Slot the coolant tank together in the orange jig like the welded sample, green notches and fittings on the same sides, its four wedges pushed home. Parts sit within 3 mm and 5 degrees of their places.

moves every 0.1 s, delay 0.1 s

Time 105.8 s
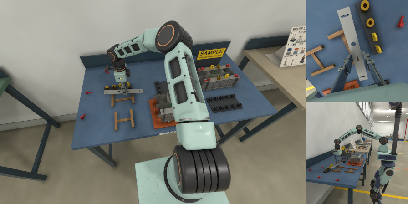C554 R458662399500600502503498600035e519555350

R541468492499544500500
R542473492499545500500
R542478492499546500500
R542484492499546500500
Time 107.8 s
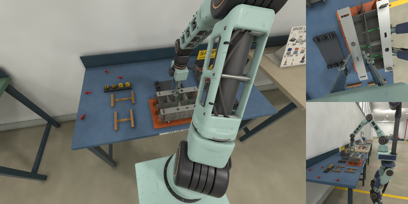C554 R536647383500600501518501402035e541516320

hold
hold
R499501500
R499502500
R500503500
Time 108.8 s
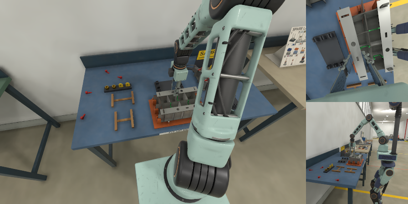C554 R535648384501600501518501402035e540516321

R500497500
hold
hold
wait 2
R500501499
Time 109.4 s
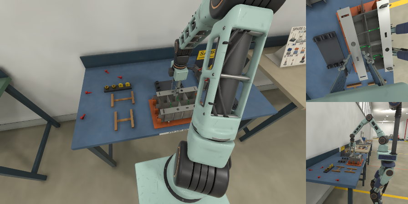C554 R535647384501600501518501402035e540516320

R500502499
R500503500
R500503500
hold
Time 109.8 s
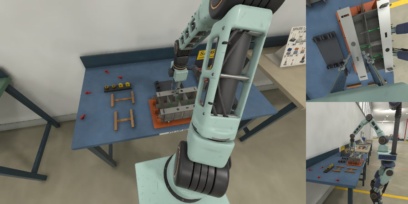C554 R536648383501600501518501402035e540516321

hold
hold
R499500500
hold
hold
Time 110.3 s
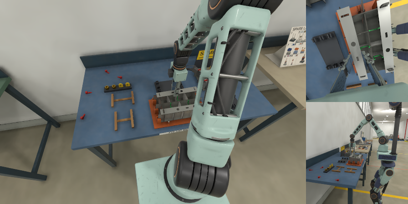C554 R535649383501600501518501402035e540516321

R500499500
hold
hold
hold
R500501500
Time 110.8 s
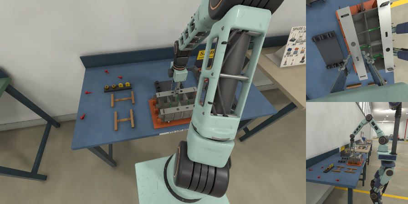C554 R535649383501600501518501402035e540516321

R501503500
R501505500
R500506500
R500506500
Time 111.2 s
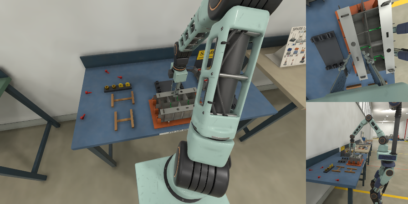C554 R535650383501600501518501402035e540517322

R500505500
hold
hold
hold
R500501500500501500511
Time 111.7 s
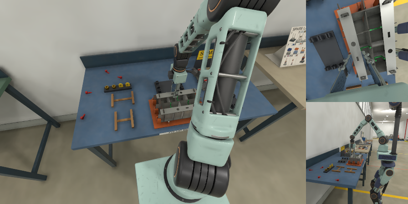C554 R535652383500600501518501402035e541518323

hold
hold
hold
R500494500
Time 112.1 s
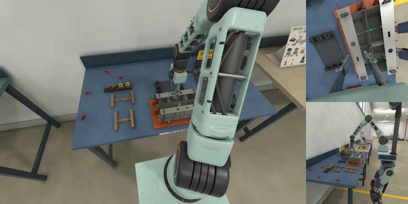C554 R535652383500600501517501402046e541518323

R500483500
R500476500
R500477500
R500483500
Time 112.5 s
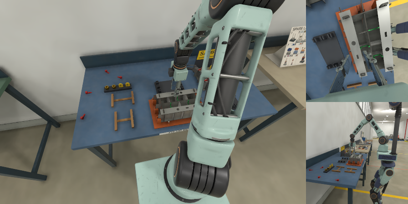C554 R535646383500600501518501402046e540515320

hold
hold
hold
R500500500
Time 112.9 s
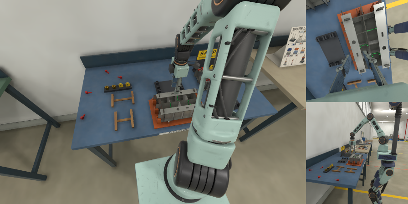C554 R535642383500600501517501402046e540514317

B501502500
B506507500
B513514500
B521522500
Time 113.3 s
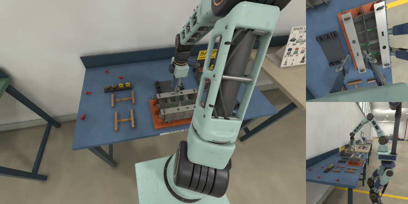C554 R535642383500600501517501402046e539514318

B526527501
B529530501
B530532500
B529532500
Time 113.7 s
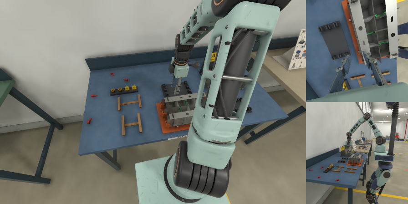C554 R535642383500600501517501402046e540514317

B527529501
B524525501
B518518500
B510511500
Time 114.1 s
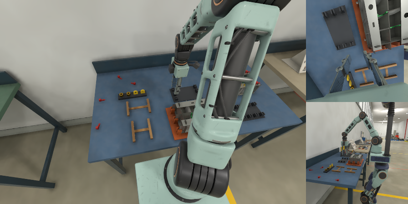C554 R535642383500600501517501402046e540514317

hold
hold
hold
hold
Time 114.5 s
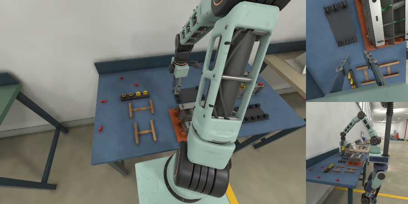C554 R535642383500600501517501402046e540514317

hold
R490504507500502500481
R478508515500505500500
R465514523500509500500
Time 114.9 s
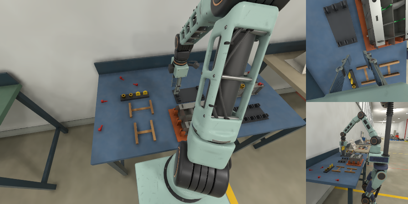C554 R534642385500600501516501401046e539514319

R456517529500511500500
R452518531500512500500
R449519533501512500500
R449519533501512500500
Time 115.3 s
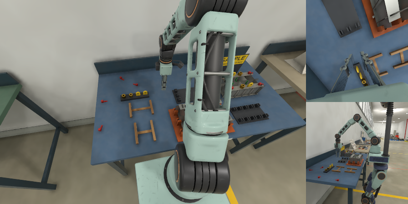C554 R516649396500600500501500400027e530523330

R448520534501512500500
R449521534501512500500
R449521533502512500500e470542522
R453521532502512500500
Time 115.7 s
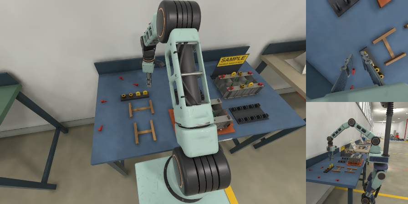C554 R493658411500600499482500402027e515539342

R457521529501511500500
R466518522501508501500
R478512514502505501500
R490504508
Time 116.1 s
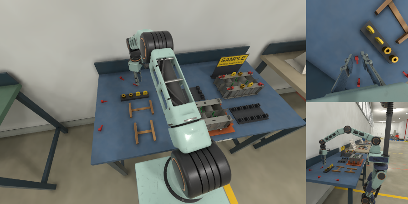C554 R475667423501600499467500406027e504560348

hold
hold
hold
hold
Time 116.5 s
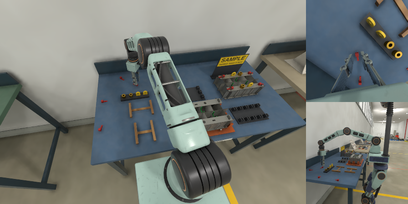C554 R472668425500600501465501406027e502563349

hold
hold
R501500501
hold
hold
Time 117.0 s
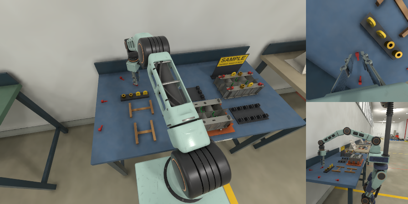C554 R473668425500600501465501406027e502562349

hold
R501506500500506500500
R503513500499511500500
R502518499499508500500
R501518499
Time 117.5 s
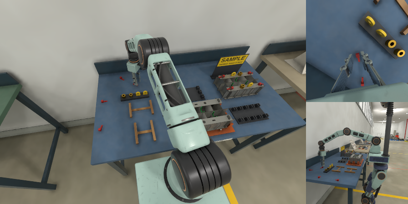C554 R473671425500600500456500410027e502566350

R500511500
hold
hold
R500499500500500500473
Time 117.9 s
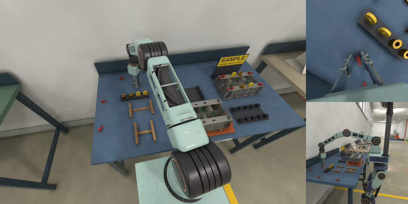C554 R473675425500600500456500410027e501568350

hold
hold
hold
hold
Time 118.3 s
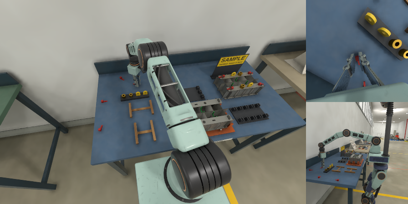C554 R473675425500600500456500410013e502568350

hold
hold
hold
R502487498500498500500
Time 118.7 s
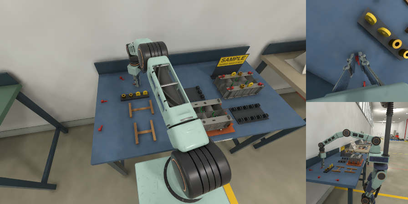C554 R473675425500600500456500410013e502568350

R507474495500493500500
R523470484500479500500
R539475472500465500500
R548477465499458500500e543446484
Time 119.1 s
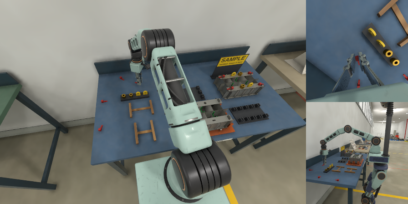C554 R480666420500600501477501403013e505556348

R551478462499455500500
R552480463498454500500
R551481463498454500500
R552480463499453499500
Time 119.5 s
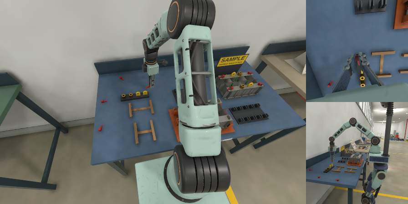C554 R503657404500600502544502410013e524534339

R552480463499454499500
R551481463498454500500
R552482464498454500500e543480467
R552483464499454500500e540483464
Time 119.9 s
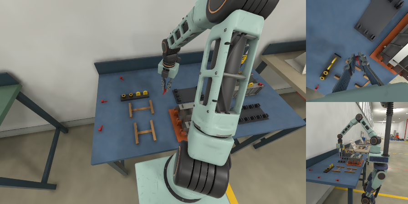C554 R525648387500600502592501460013e542520326

R552485463499454500500e535485462
R553490462499453499500e532488463
R552496463499453499500
R552499464499453500500
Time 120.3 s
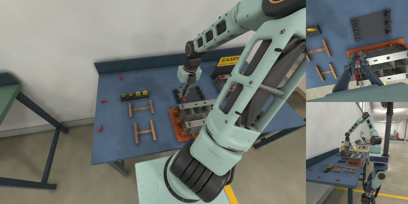C554 R548642371500600502595499530013e558513308

R552500464499453500500
R553500462499452499500
R552500462499452499500
R551500463499453500500e528505461
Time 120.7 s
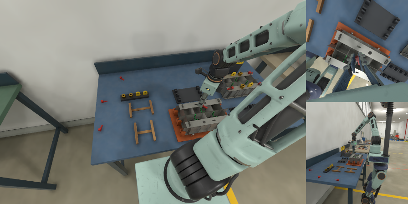C554 R571642354500600501552499585013e570511292

R552501463499453500500e529509459
R544504469500462500500e524510466
R532508477500471499500e519510477
R516514488500484499500e513509493
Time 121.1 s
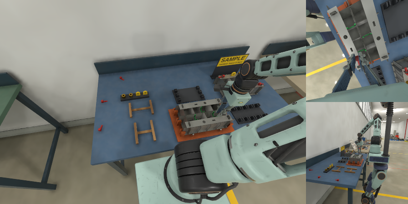C554 R592644340500600501493499600013e581515275

R505517497e510508505
R500512500e505505507
hold
hold
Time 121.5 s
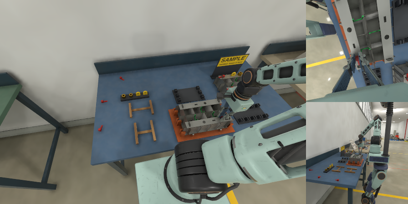C554 R594649337500600500483500599013e586518274

R500499500500500500500
hold
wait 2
R502502501
R505503501
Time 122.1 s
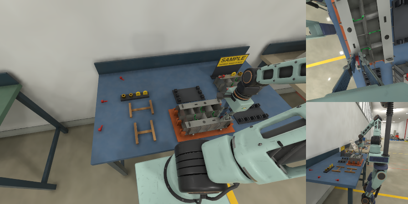C554 R594649337501600501483500599013e586518274

R508502501
R509501502
R509501502
R510501502
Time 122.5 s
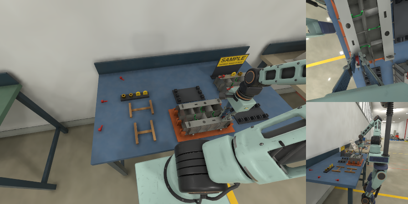C554 R598650338500600500483500599013e588520275

R510501502500500499500
R508500501
R506500501
R506500501
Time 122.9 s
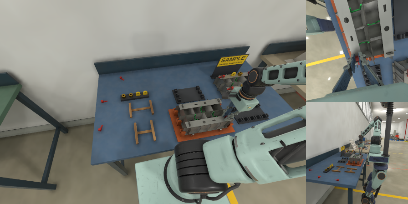C554 R602650339501600500483500599013e589521275

R504500501
hold
hold
R501500500500500500511
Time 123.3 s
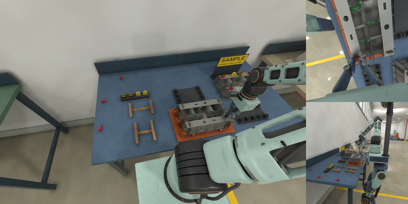C554 R603650339501600500483500599013e590521275

hold
hold
R500500500
R499493501
